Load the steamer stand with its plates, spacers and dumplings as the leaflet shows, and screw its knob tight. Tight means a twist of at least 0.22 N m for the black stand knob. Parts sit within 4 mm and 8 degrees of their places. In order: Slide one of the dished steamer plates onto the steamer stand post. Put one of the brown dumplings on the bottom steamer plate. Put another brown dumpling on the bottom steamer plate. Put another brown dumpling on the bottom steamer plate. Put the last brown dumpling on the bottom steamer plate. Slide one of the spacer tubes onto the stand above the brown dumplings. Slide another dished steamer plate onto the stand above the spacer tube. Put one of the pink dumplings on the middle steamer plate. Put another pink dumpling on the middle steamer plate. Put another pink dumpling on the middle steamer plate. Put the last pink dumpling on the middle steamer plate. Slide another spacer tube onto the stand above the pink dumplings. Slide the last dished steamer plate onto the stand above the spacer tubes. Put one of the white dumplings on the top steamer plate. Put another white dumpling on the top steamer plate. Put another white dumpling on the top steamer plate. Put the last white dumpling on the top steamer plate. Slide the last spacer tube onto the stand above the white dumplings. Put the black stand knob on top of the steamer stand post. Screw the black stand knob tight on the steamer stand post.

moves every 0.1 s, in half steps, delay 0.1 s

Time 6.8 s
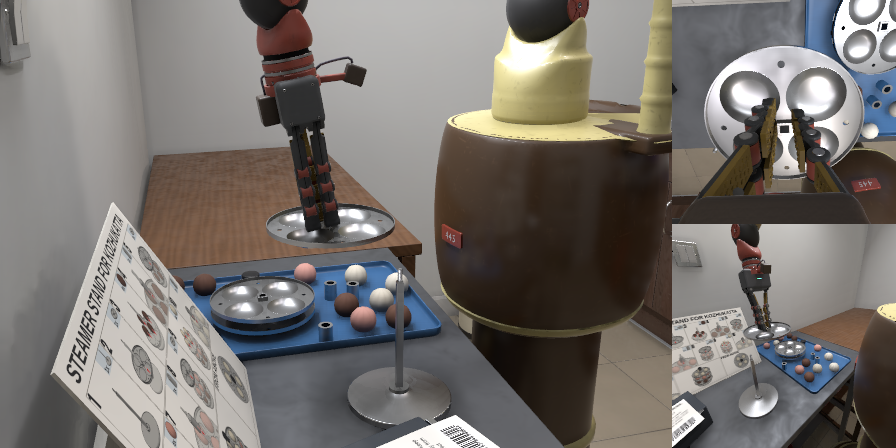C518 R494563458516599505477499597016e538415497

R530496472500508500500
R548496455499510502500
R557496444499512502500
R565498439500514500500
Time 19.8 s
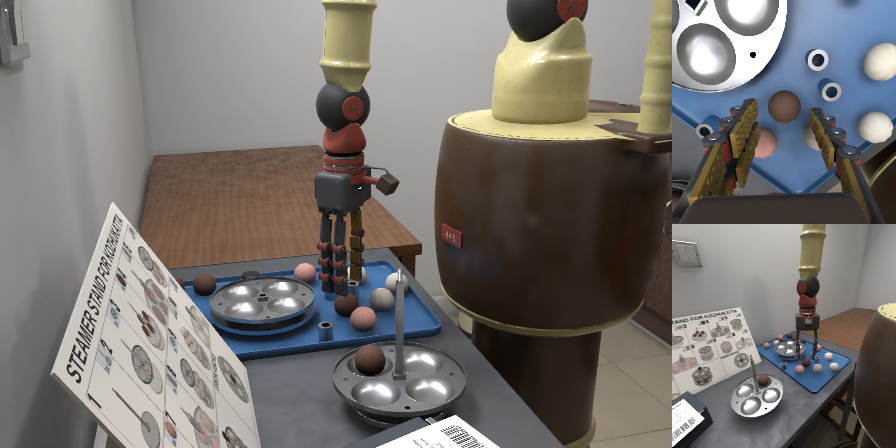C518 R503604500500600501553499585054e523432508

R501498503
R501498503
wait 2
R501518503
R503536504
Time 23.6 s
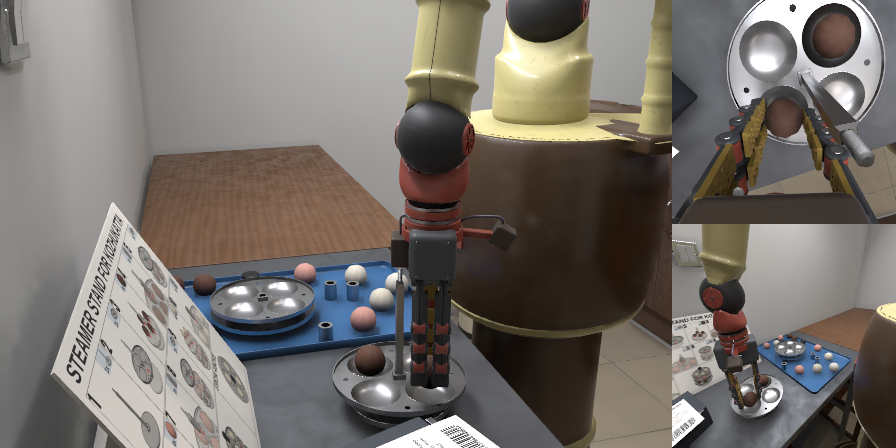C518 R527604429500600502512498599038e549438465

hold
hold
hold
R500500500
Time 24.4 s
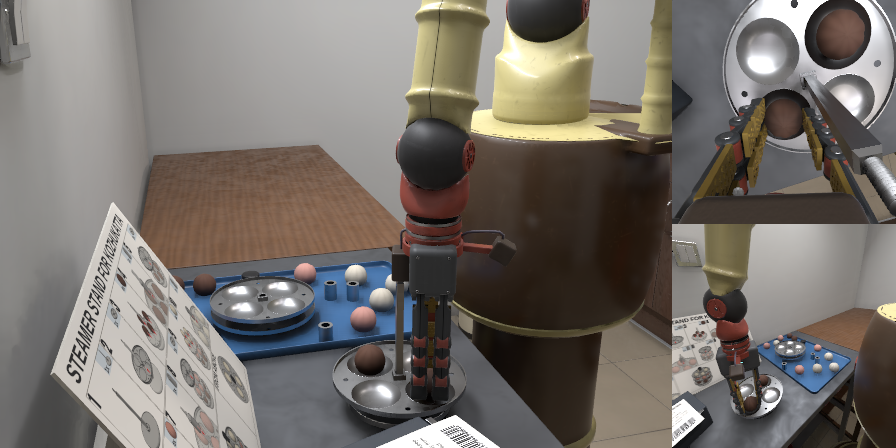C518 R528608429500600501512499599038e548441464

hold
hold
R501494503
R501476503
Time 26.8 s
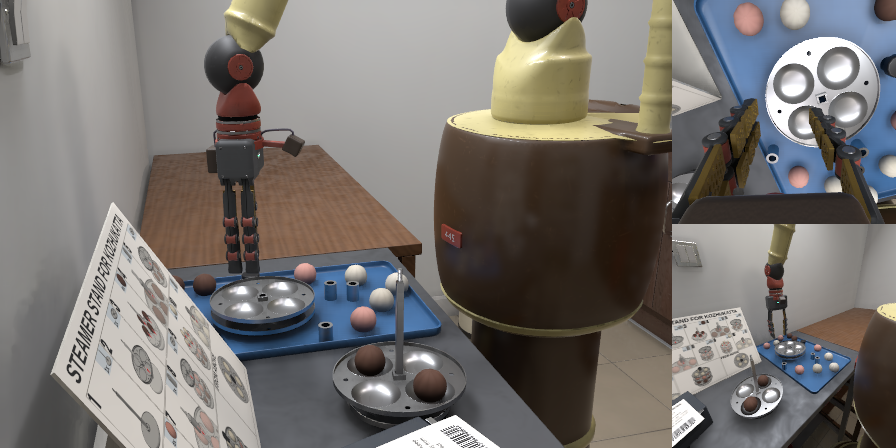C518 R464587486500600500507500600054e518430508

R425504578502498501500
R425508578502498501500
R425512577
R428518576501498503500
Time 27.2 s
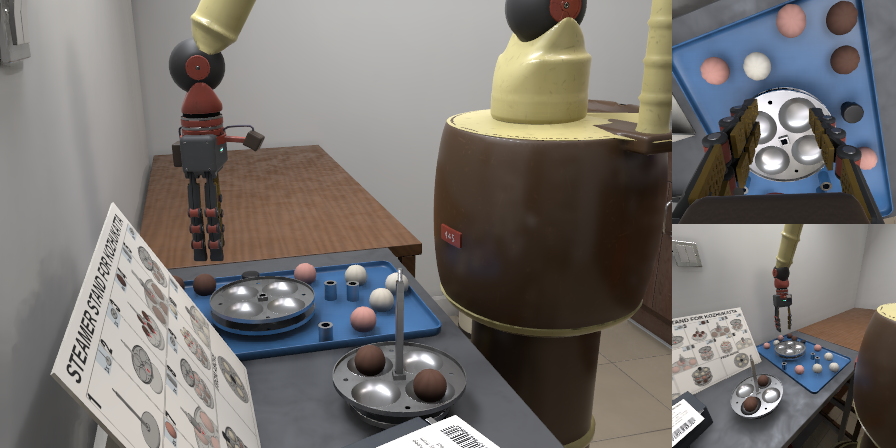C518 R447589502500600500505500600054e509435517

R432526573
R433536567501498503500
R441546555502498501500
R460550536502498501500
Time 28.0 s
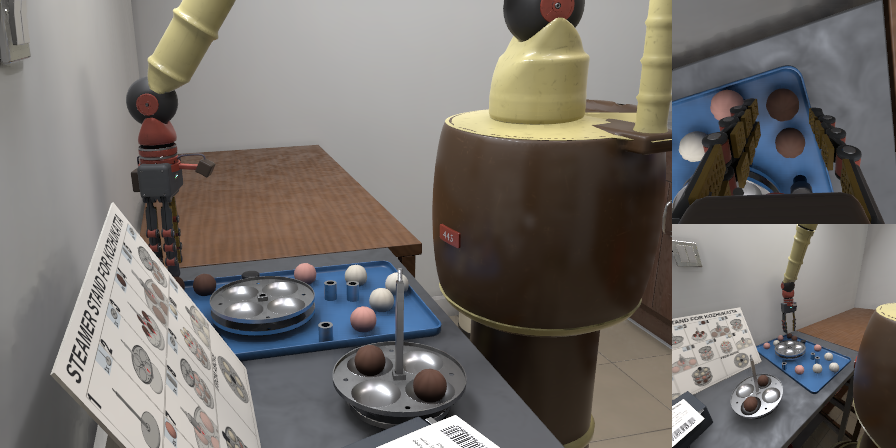C518 R425604523501600501503499600054e494454528

hold
hold
hold
R502496496
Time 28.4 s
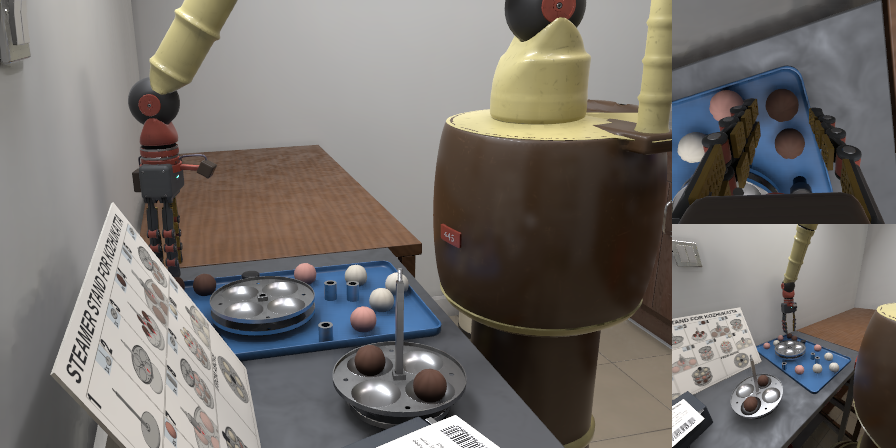C518 R425604523500600501503499600054e494454528

R504494496
hold
R504496497
hold
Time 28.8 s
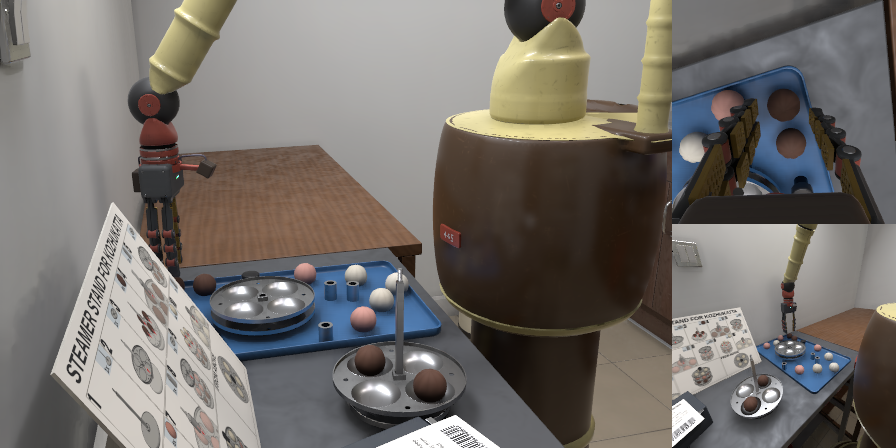C518 R426604523500600501503499600054e494454528

hold
R500516500
R499534502
R500540500
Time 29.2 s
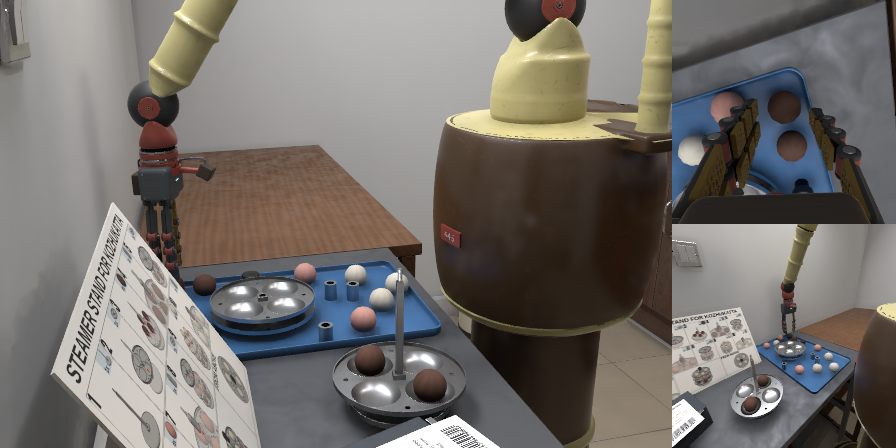C518 R425607522500600501503499600054e493455528

R498530499499500502482
R501518498
hold
R503498499
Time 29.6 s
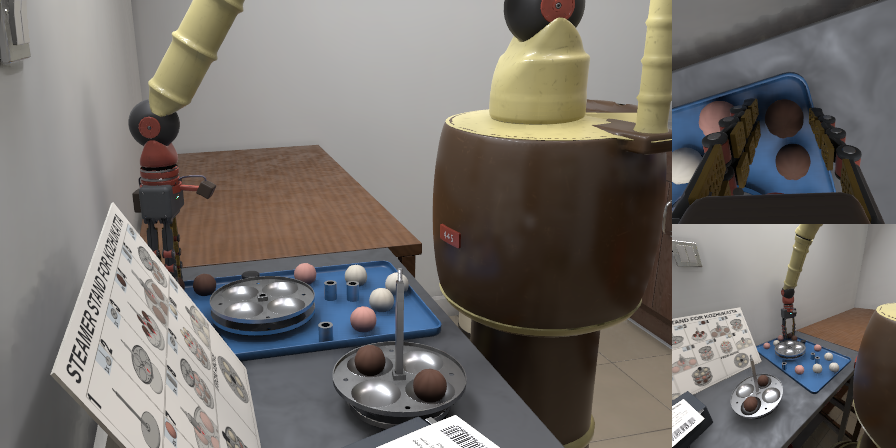C518 R425613522500600500503500600054e491461528

hold
hold
R501496498
hold
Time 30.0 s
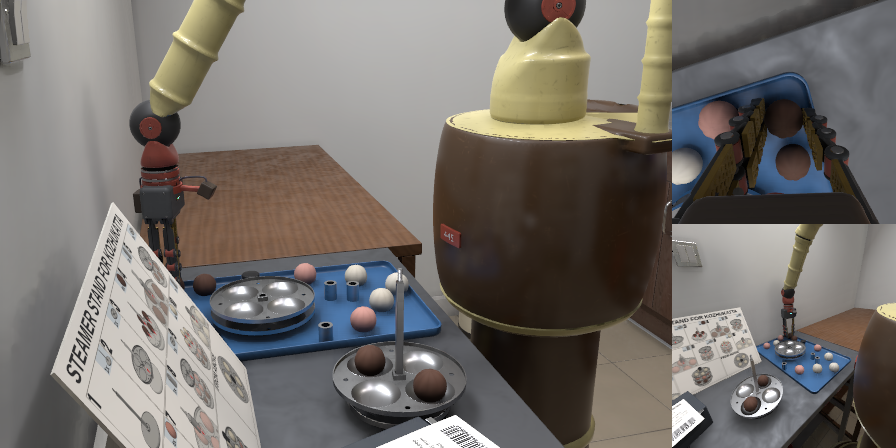C518 R425613522499600500503500600039e491461528

R503496499500500500495
hold
hold
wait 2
R504494500
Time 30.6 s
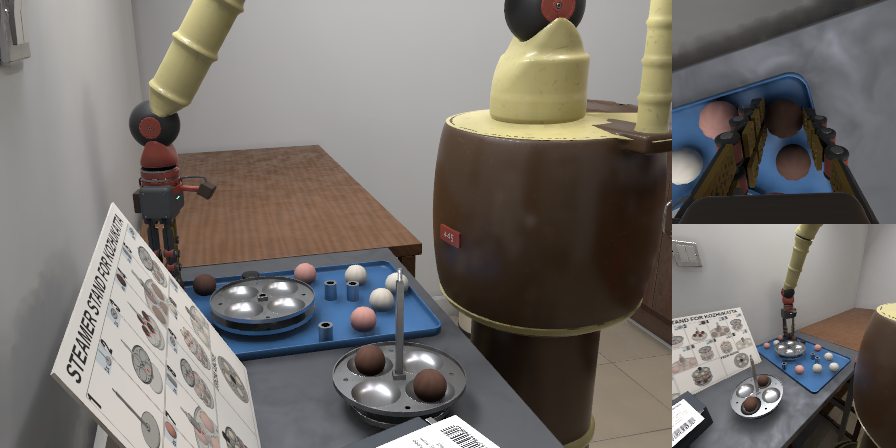C518 R425613522500600500503500600039e491461528

hold
hold
hold
hold
R504472497
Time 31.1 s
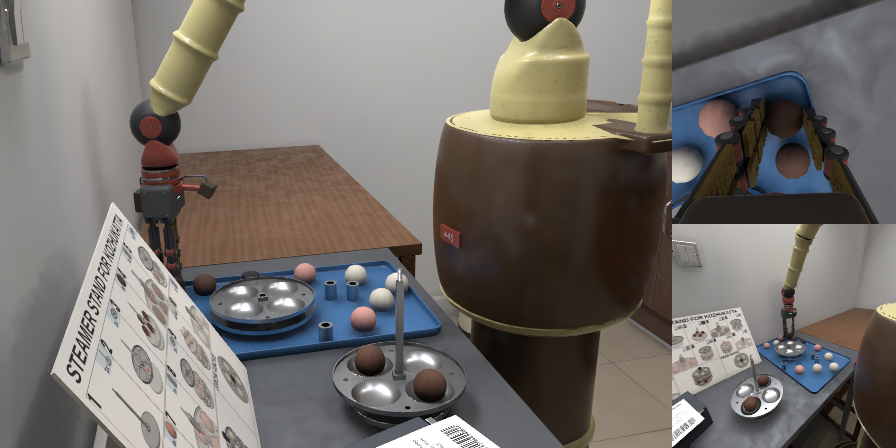C518 R425613522500600500503500600039e491461528

R510448494502498501500
R530430481502496501500
R556432468500496500500
R575440453500496500500
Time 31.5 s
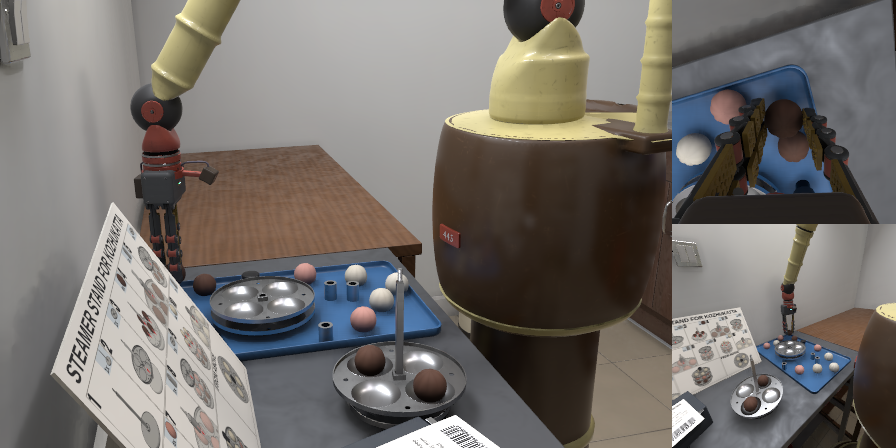C518 R427605521499600501502499600039e495453527

R589454444499494497500
R595466440499494497500
R597474441499494497500
R597480441499494497500
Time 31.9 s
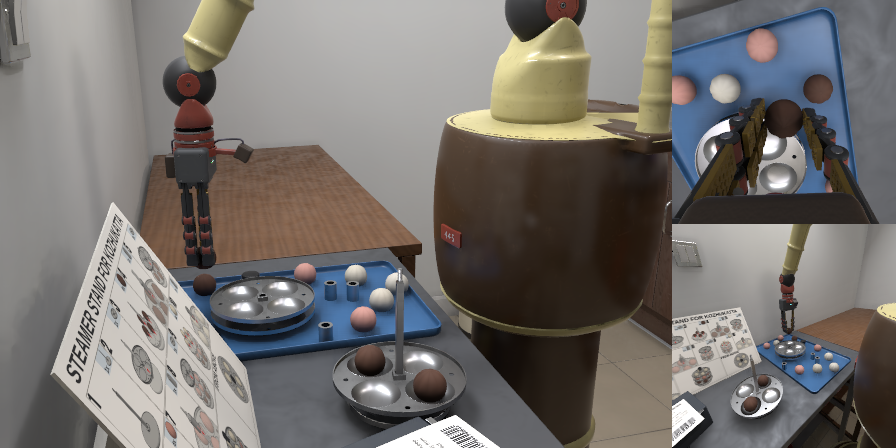C518 R445595510498600501498499600039e506439521

R596484439499494497500
R595488436501494498500
R595490436501494498500
R598490440499494497500
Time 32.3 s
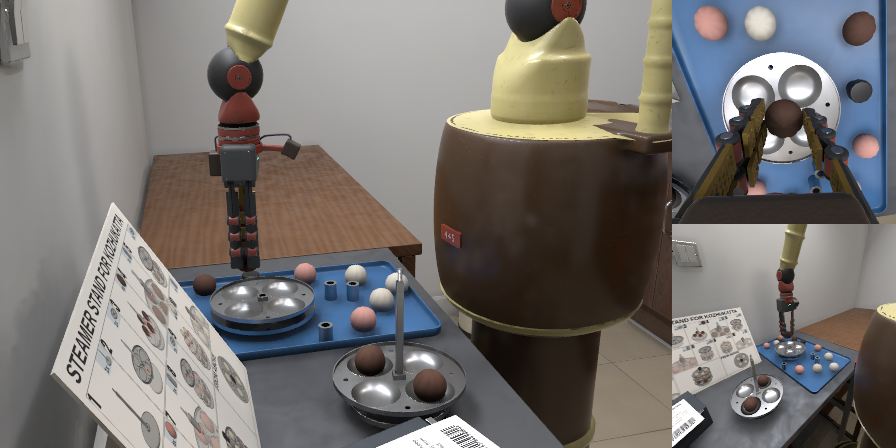C518 R465591497499600501493499600039e516431513

R597488441498494499500
R598488444498494499500
R598488444498494499500
R598490444497494496500
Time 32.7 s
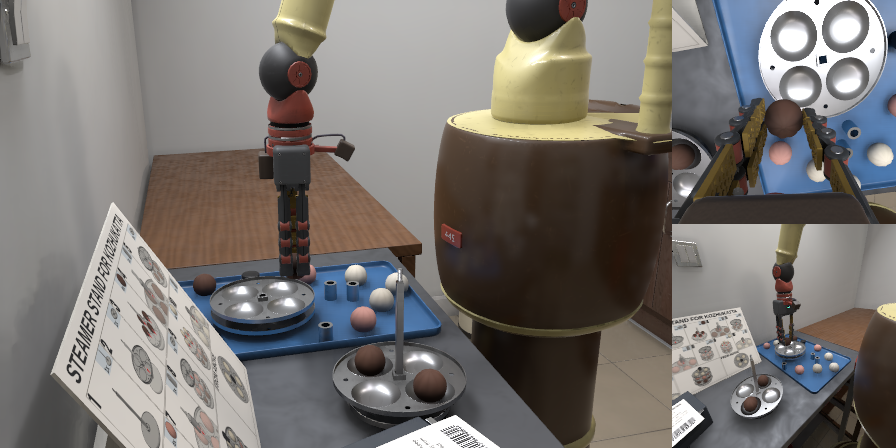C518 R486590484498600502489498599039e527426505

R596494443499494497500
R595496440499494497500
R592498437498494499500
R590504433496494498500
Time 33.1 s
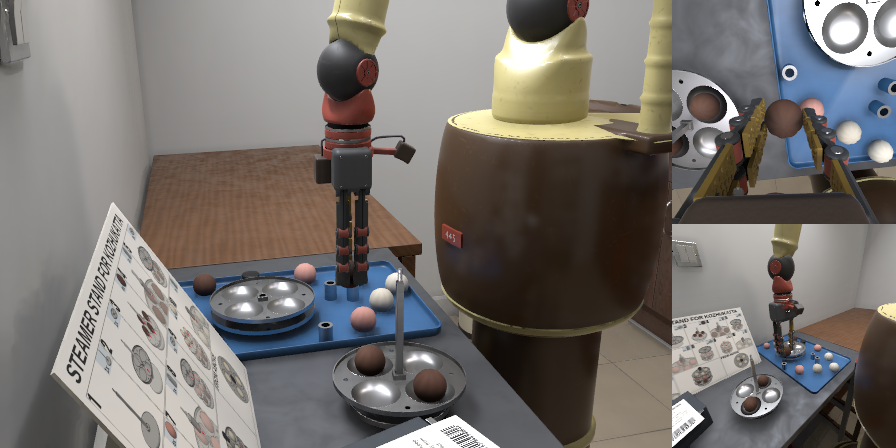C518 R506589472498600502484498599039e539423496

R583516430497494496500
R567530422499494497500
R547544416499494497500
R524556429498494499500
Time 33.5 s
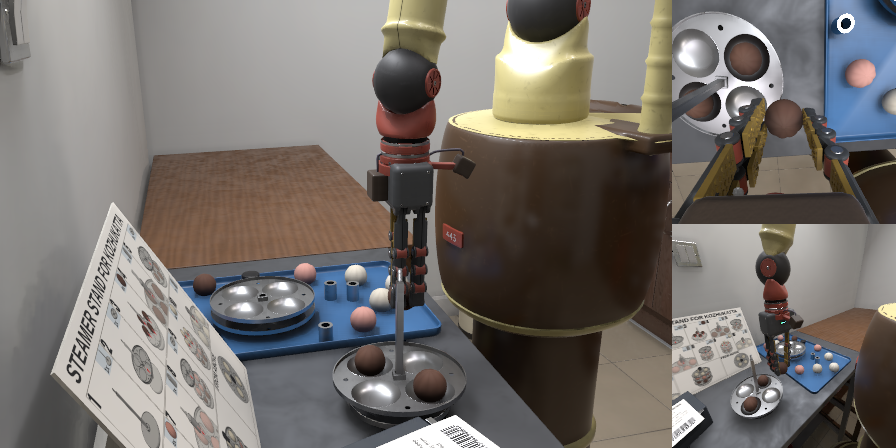C518 R523592457498600502480498598039e547425485

R510560454
R502550479496498498500
R501534494
R501516503
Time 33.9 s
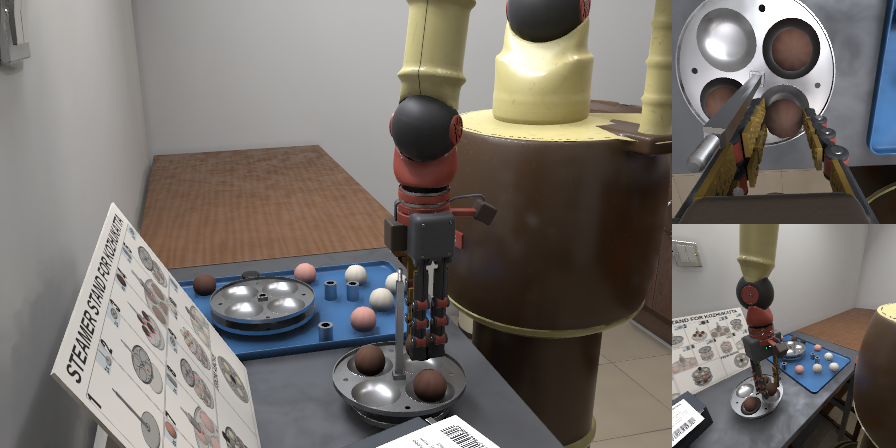C518 R527604445499600502477498597039e546436473

R501504503
hold
hold
hold
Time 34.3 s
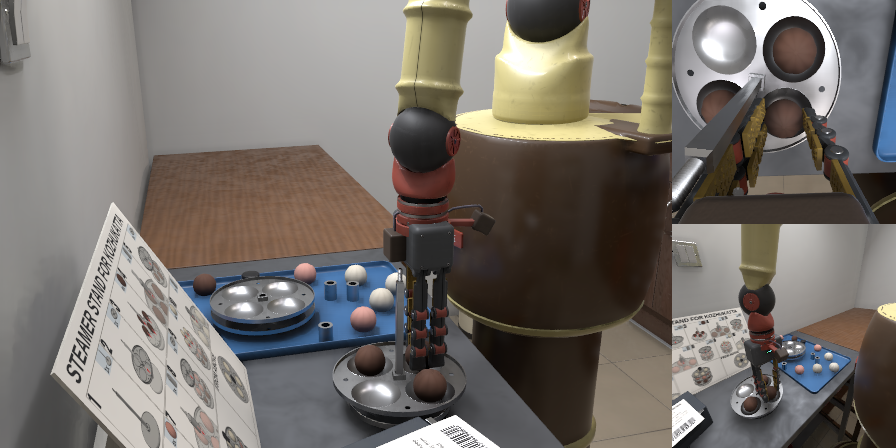C518 R527607446500600501477499597039e545438472

hold
R498498504
hold
R500498504
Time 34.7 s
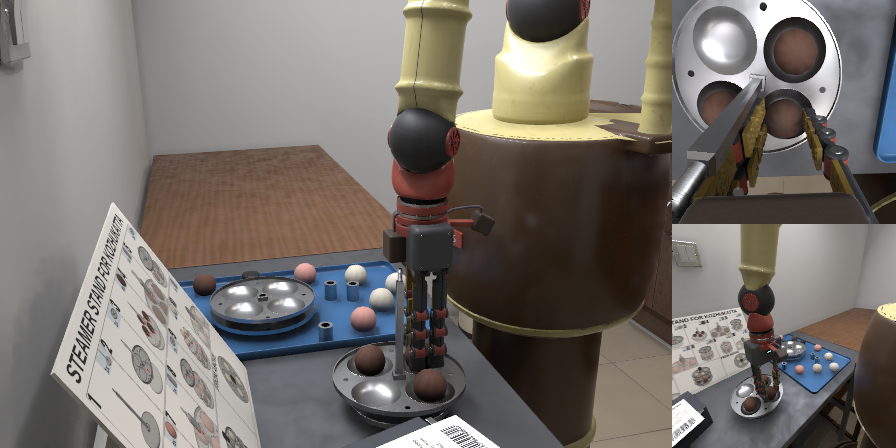C518 R526607445500600501477499597039e545438472

hold
hold
R503498504
R504500504499500502515
R504500504499500502509
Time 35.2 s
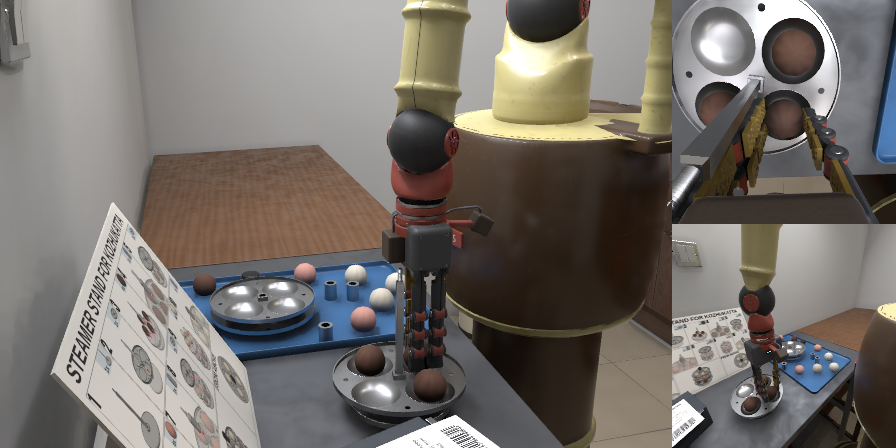C518 R526607446500600501477499597039e545438472

R503498504500500500500
hold
hold
hold
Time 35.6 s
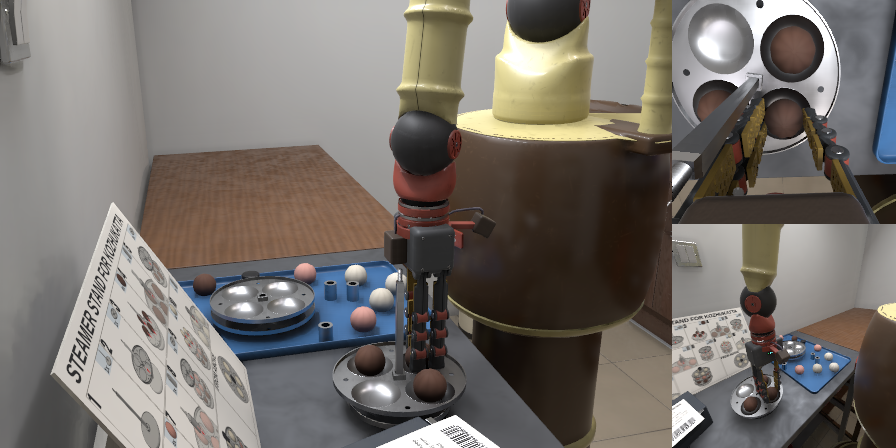C518 R527608446499600501477499597042e545438472

R501492503
R501472503
R501448507500500500506
R494430521
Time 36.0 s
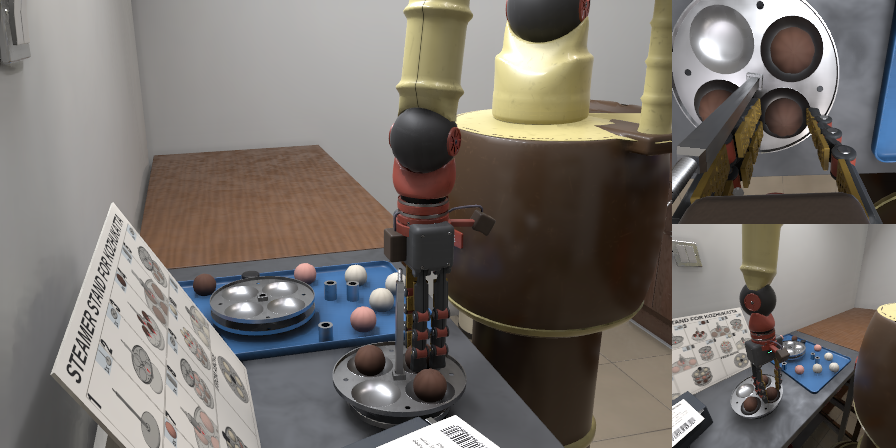C518 R527606446499600501477499597048e545437473

R484426541
R466434559
R448448572
R434466577
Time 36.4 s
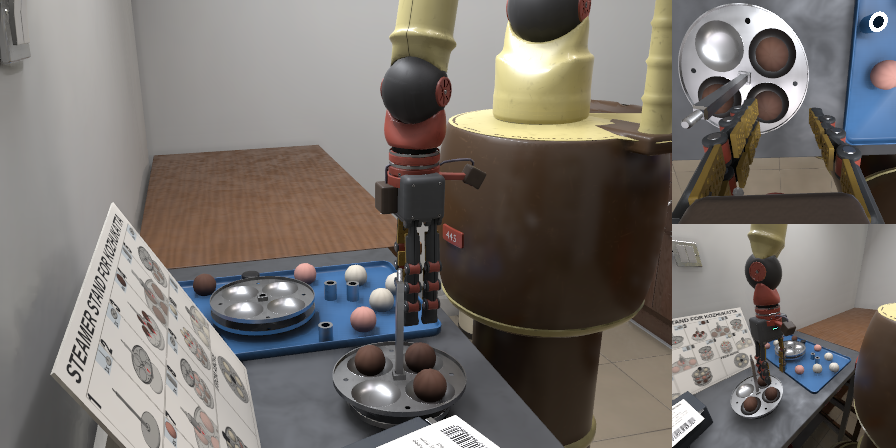C518 R523591453499600500477499597054e547425484

R425478577
R423492577
R419500576
R417504575
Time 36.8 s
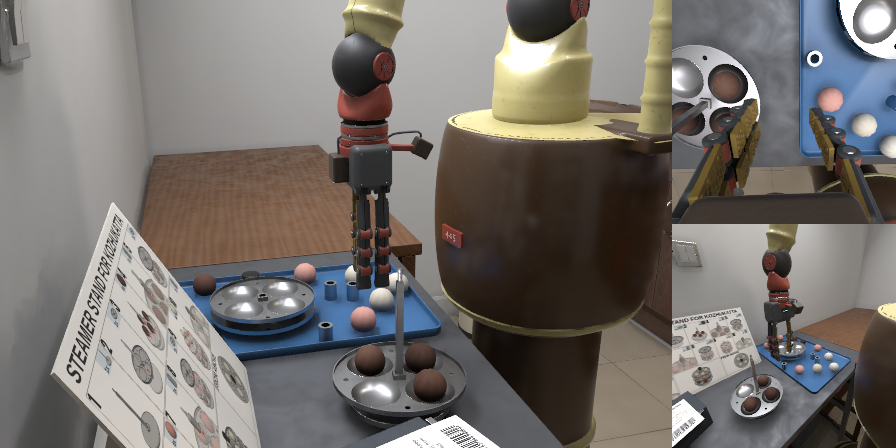C518 R508587469500600500477500597054e540421496

R414502573
R412500572
R412498572
R415494571
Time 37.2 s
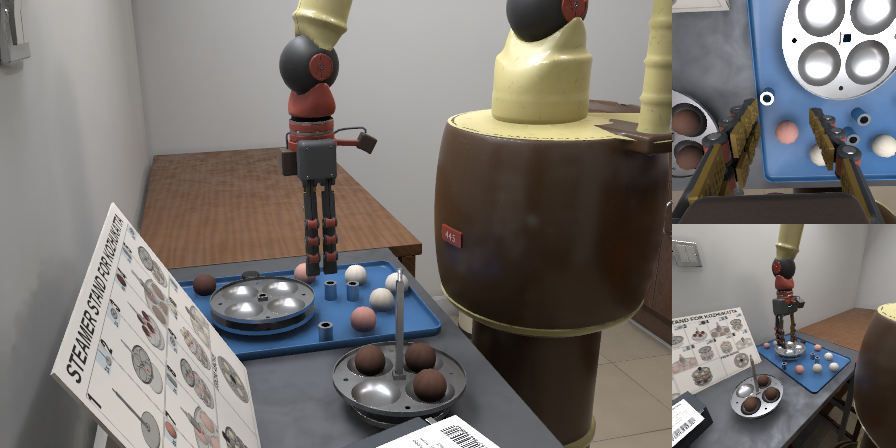C518 R489588483500600500477500597054e530424505

R413492570
R414494568
R414500568
R416506569
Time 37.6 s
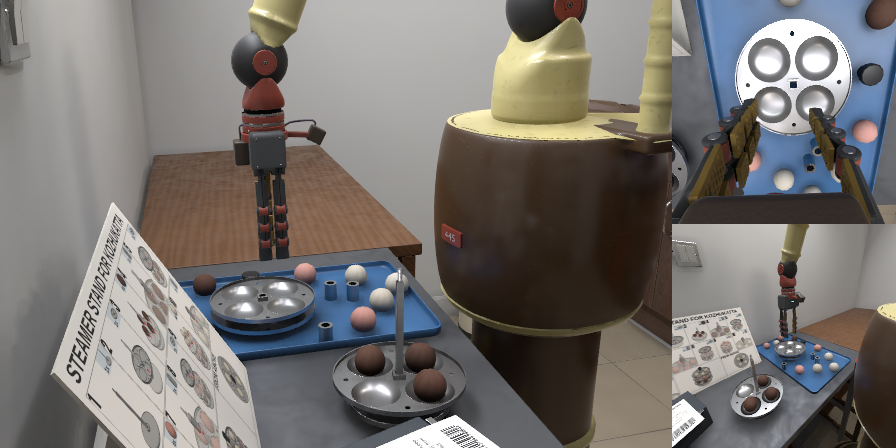C518 R471587497500600500477500597054e521427514

R420510569
R422518570
R424528571
R431544566
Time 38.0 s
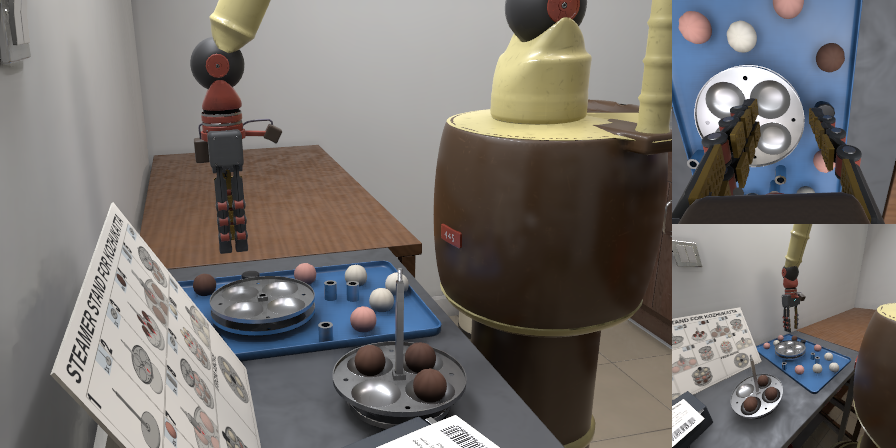C518 R453589512500600500477500597054e512433522

R441554555
R460556536
R479546519
R493526505
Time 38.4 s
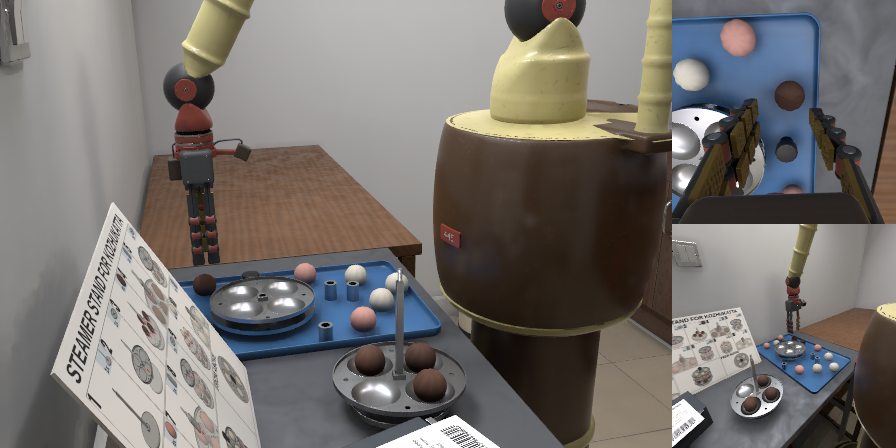C518 R440600523500600500477500597054e501445528

hold
hold
R504498500
hold
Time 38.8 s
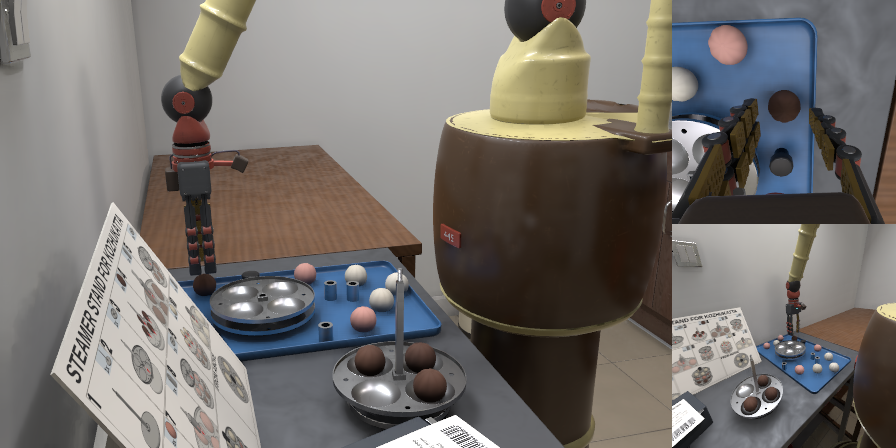C518 R439603524499600501477499597054e499448529

hold
hold
R504498497
hold
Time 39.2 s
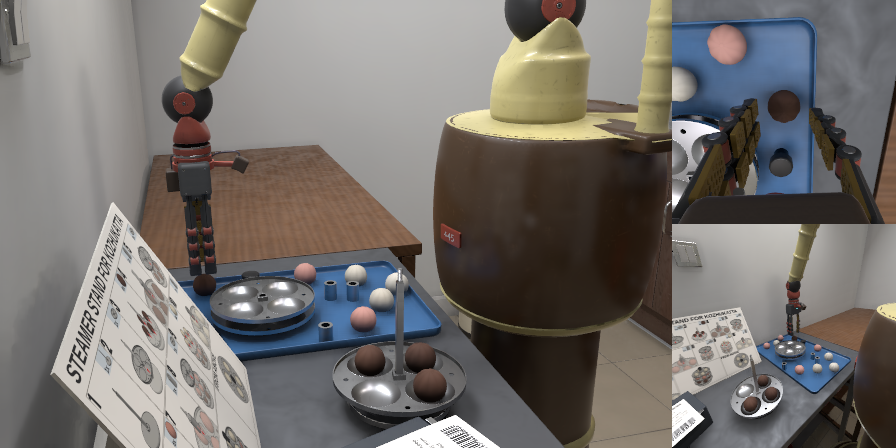C518 R439604524499600501477499597054e499448529

hold
hold
R502514501
R501532503
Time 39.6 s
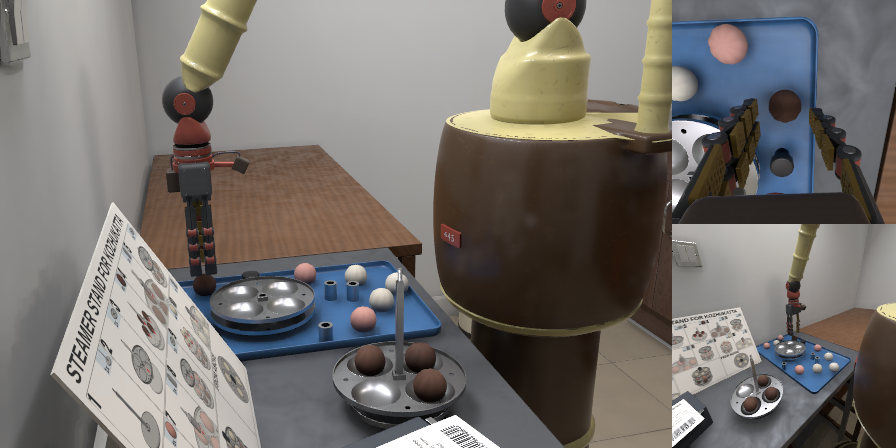C518 R439604524499600501477499597054e499448528

R504540502
R498532499499500502482
R500518500
R502504501
